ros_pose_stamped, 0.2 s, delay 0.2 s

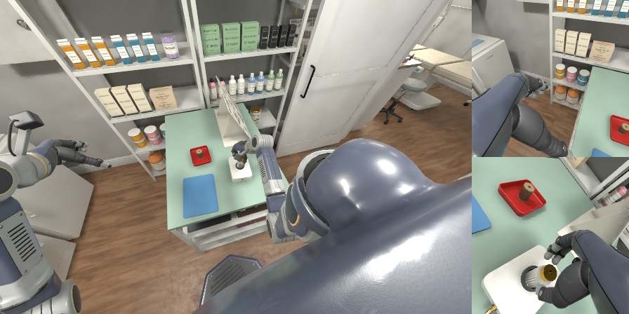R 484 -359 108, 0 -1 -100, 100 4 0, 42, tips 15 18 124, 24 75 125, 6 75 125, -10 40 66, -21 39 59. L 559 113 411, 24 -54 -81, -93 -35 -4, 96, tips 15 12 123, 21 -106 124, 4 -106 125, -13 -107 122, -28 -104 102. Base. Head -36 52. Camera 94 -45 760, 50 -37 -79, -59 -81 0
right_pose: {position: {x: 0.4845, y: -0.3588, z: 0.1080}, orientation: {x: 0.694, y: 0.720, z: -0.003, w: 0.001}}
right_gripper: {position: 0.0419}
right_thumb: {thumb_x: 0.0150, thumb_y: 0.0183, thumb_z: 0.1241}
right_index: {index_x: 0.0242, index_y: 0.0750, index_z: 0.1252}
right_middle: {middle_x: 0.0058, middle_y: 0.0753, middle_z: 0.1248}
right_ring: {ring_x: -0.0096, ring_y: 0.0402, ring_z: 0.0656}
right_little: {little_x: -0.0214, little_y: 0.0389, little_z: 0.0595}
left_pose: {position: {x: 0.5595, y: 0.1134, z: 0.4112}, orientation: {x: 0.779, y: -0.546, z: 0.263, w: 0.159}}
left_gripper: {position: 0.0960}
left_thumb: {thumb_x: 0.0150, thumb_y: 0.0120, thumb_z: 0.1231}
left_index: {index_x: 0.0211, index_y: -0.1056, index_z: 0.1242}
left_middle: {middle_x: 0.0040, middle_y: -0.1062, middle_z: 0.1253}
left_ring: {ring_x: -0.0126, ring_y: -0.1069, ring_z: 0.1215}
left_little: {little_x: -0.0282, little_y: -0.1044, little_z: 0.1022}
base: {forward: 0.0000, left: 0.0000, turn_left: 0.000}
head: {pan: -0.634, tilt: 0.902}

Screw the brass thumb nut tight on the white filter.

right_pose: {position: {x: 0.4845, y: -0.3607, z: 0.1081}, orientation: {x: 0.323, y: 0.946, z: -0.002, w: -0.002}}
right_gripper: {position: 0.0420}
right_thumb: {thumb_x: 0.0151, thumb_y: 0.0180, thumb_z: 0.1241}
right_middle: {middle_x: 0.0058, middle_y: 0.0754, middle_z: 0.1248}
right_ring: {ring_x: -0.0097, ring_y: 0.0403, ring_z: 0.0656}
right_little: {little_x: -0.0210, little_y: 0.0392, little_z: 0.0596}
left_pose: {position: {x: 0.5598, y: 0.1130, z: 0.4110}, orientation: {x: 0.779, y: -0.546, z: 0.262, w: 0.159}}
base: {forward: 0.0001, left: -0.0001, turn_left: 0.000}
head: {pan: -0.634, tilt: 0.900}
